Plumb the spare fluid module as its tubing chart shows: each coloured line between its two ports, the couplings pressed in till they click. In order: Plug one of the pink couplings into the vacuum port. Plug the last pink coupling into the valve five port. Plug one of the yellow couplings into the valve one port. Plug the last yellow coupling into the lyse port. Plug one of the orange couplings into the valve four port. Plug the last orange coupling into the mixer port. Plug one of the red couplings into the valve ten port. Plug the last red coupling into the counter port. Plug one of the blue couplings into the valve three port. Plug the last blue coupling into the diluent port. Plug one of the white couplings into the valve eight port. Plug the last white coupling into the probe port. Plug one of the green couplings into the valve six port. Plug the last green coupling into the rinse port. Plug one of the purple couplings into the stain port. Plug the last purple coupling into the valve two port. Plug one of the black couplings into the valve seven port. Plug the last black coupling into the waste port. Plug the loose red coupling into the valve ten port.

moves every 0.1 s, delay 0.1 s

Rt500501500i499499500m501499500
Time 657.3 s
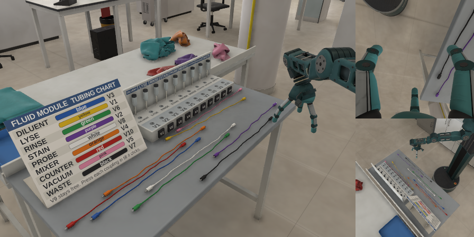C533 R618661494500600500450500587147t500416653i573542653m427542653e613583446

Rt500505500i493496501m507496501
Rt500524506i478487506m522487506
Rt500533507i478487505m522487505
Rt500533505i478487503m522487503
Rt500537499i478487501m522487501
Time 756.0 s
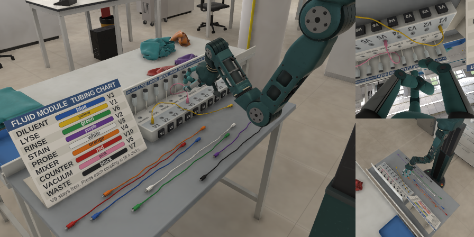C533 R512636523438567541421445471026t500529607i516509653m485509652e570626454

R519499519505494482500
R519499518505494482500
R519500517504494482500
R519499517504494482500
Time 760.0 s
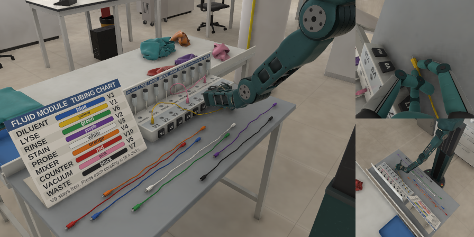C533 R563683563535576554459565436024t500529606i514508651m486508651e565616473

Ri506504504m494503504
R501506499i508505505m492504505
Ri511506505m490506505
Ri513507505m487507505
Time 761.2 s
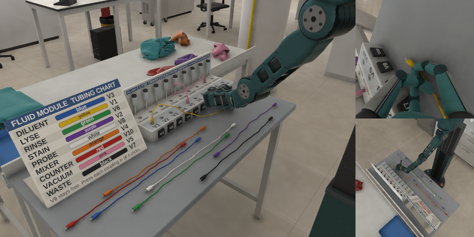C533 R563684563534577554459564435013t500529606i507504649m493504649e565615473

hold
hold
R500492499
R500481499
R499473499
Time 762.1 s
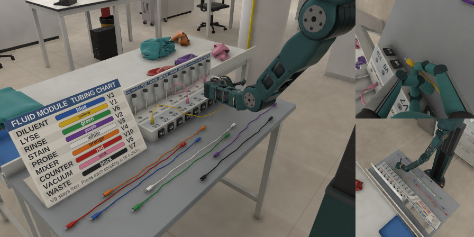C533 R563673562534577554458564435013t500529606i507504649m493504649e569620466

hold
R500498500
R500487500
R500474500
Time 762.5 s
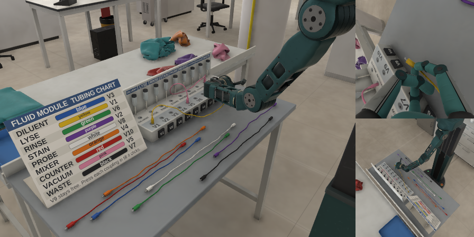C533 R563673562535577554459564435013t500529607i507504649m493504649e569621466

R500460500
R500450500
R498447499500501501500
R495449498500503504500
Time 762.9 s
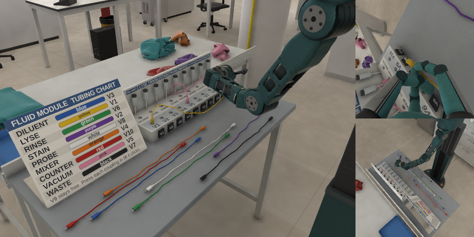C533 R563658562534577554459564435013t500529606i507504649m493504649e570622464

R487462497499505509500
R481475496498507513500
R477485495498508515500
R476489494498509517500
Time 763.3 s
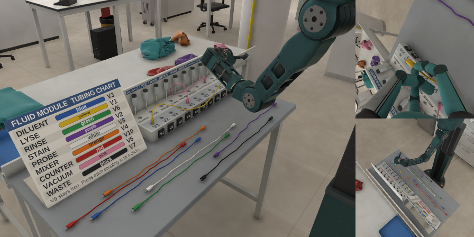C533 R558641561528581551447557437013t500529606i507504649m493504649e567620467

R476493493498509517500
R477494493498508517500
R477495492498508517500
R477496493498509517500
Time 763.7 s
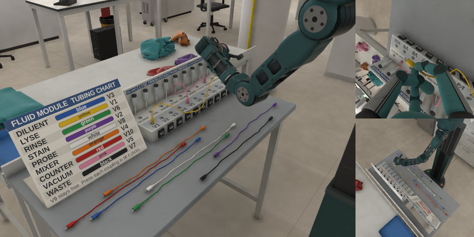C533 R547638558513588546428541444013t500529607i507504649m493504649e563616470

R476497493498509517500
R476498492498508517500
R476499492498508517500
R477499492497508517500
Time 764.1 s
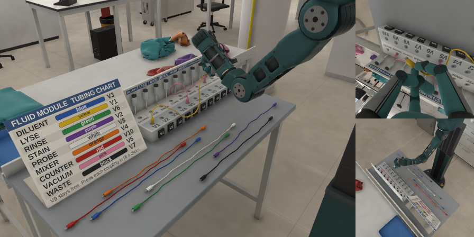C533 R537637555497590544414519453013t500529606i507504649m493504649e560614472

R477499492497508517500
R477500491497509517500
R476500491497509517500
R476500491498508517500
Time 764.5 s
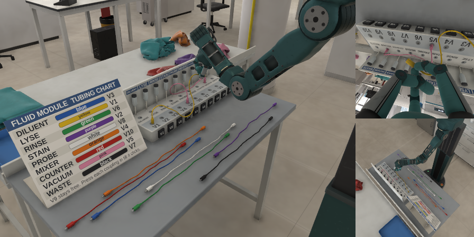C533 R526636551480588542407495465013t500529607i507504649m493504649e558612473

R476500491498508517500
R476500490497508517500
R476500490497509517500
R476501490497509517500
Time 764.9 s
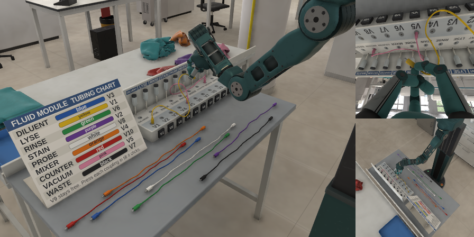C533 R515636547463583543407471477013t500529606i507504649m493504649e557613472

R477501489497508517500
R477500488497508517500
R476500488497509517500
R476500487496509517500
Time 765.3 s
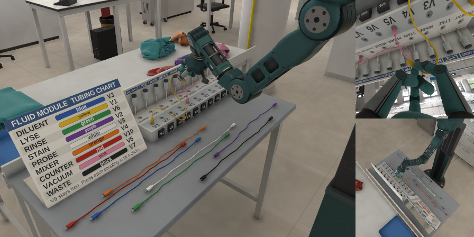C533 R505636543450574545415448490013t500529606i507504649m493504649e557614470

R477500487496509516500
R477500487496509516500
R477501486496509516500
R477502485495509516500
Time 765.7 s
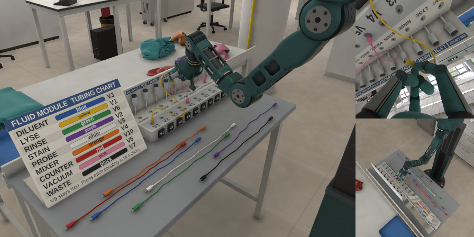C533 R494636538440563550429429504013t500529607i507504649m493504649e557616466

R478503485495509516500
R478504485495509516500
R478507485495509516500
R478509485496509516500
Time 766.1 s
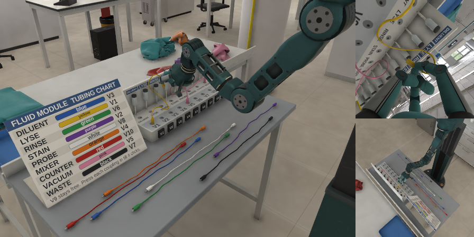C533 R485637531434552554449416518013t500529606i507504649m493504649e558619461

R481515487496508514500
R485522490497506511500
R490533496498503506500
R493541501499501503500
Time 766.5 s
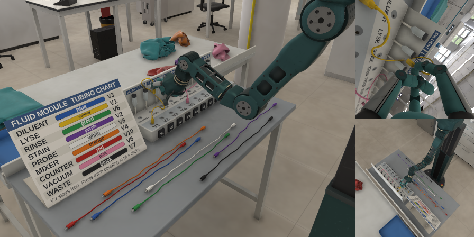C533 R476643526432541560470409528013t500529607i507504649m493504649e559621456

R497538503
R499529503
R499519503
R499512502
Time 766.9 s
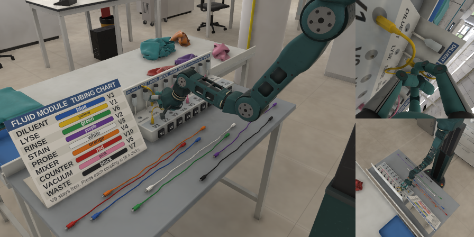C533 R474658527431540560473408529013t500529606i507504649m493504649e560622455

hold
R501502500
hold
R500500500
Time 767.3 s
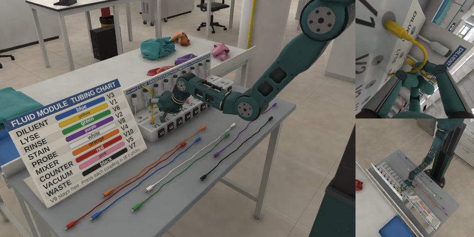C533 R474661527431540560472408529013t500529606i507504649m493504649e560622456

hold
R498503502500500499500
R497507505501501498500
R497508506501501498500
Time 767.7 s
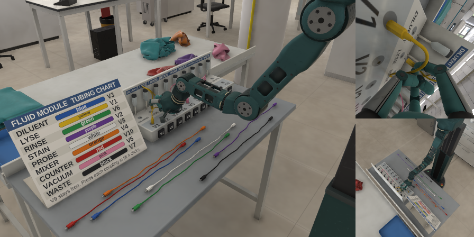C533 R474662528431541560472409529013t500529607i507504649m493504649e560621456

R498506506
R499505506
R499505505
R499505502
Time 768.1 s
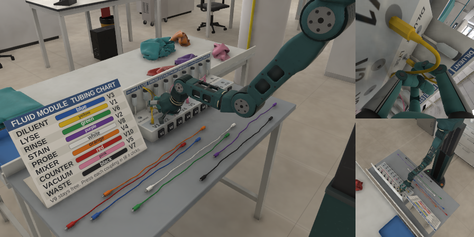C533 R473665531432541561471409529013t500529606i507504649m493504649e557620458

R500504499
hold
R500503499
hold
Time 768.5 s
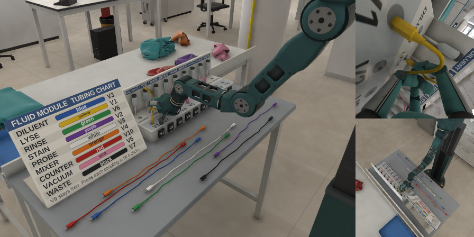C533 R473665531432540561471409528013t500529607i507504649m493504649e557619458

hold
R501506499
R501510499
R502513499
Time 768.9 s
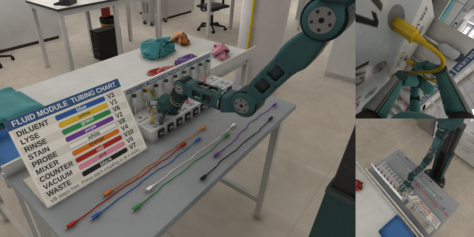C533 R473666531432540562471408528013t500529606i507504649m493504649e557619458

R502514498
R502514498
hold
R501508500
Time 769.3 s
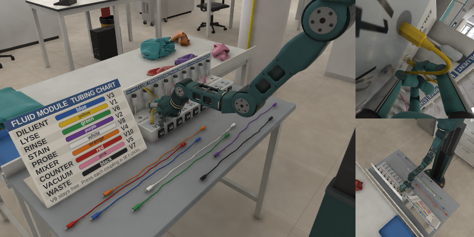C533 R473668530432539562472408527015t500529606i508505649m492505649e557619458

R500503500
hold
R500503500
hold
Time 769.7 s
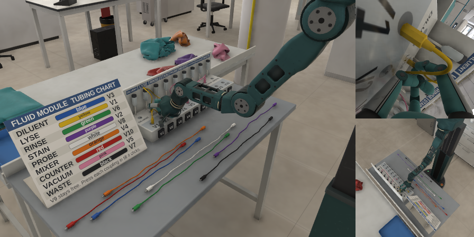C533 R473668530432540561471408528015t500529606i508505649m492505649e557620458

hold
R500500501
R500497501
R500497501
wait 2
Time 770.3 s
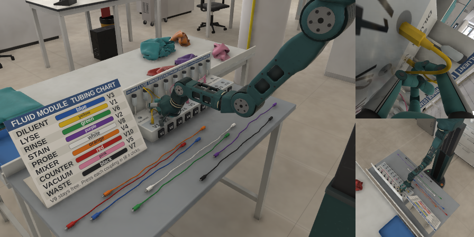C533 R473667530433541561470409529014t500529606i508504649m493504649e557620458

hold
Ri506504500m493504500
Rt500500499i509505499m491505499
Rt500500498
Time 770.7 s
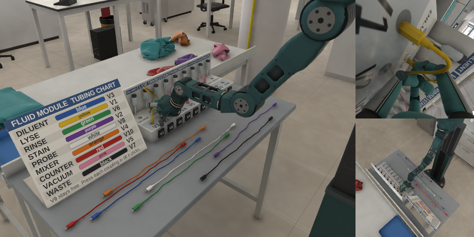C533 R473667530433541561470409529014t500529607i508504649m492504649e557620458

Ri510506500m491505500
Ri503502502m497502502
Rt500500501i500500503m500500503
Ri497498503m502499503
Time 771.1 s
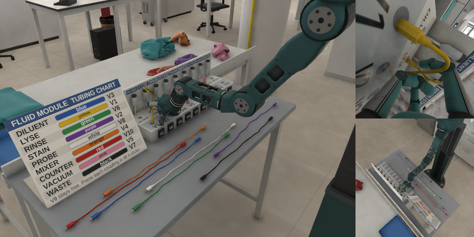C533 R473667531432541561471409529030t500529605i518510649m482510649e557619458

Rt500500502i498499502m502499502
hold
Ri499500501
hold
hold
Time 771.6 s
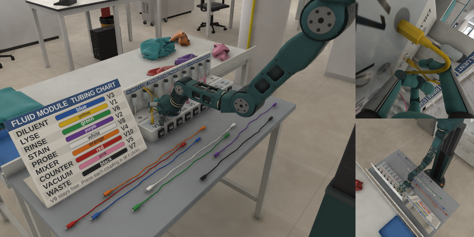C533 R473667531432541561471409529027t500529607i516509652m484509652e557619458

R508494492
R517487484
R525478477
R529468475
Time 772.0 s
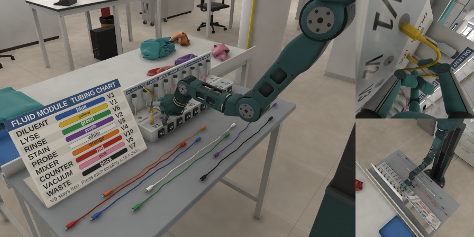C533 R478663526433541561470409529027t500529607i515509652m484509652e561622455

R524458478
R516453486501499500500
R509454495502498497500
R506460502503496493500
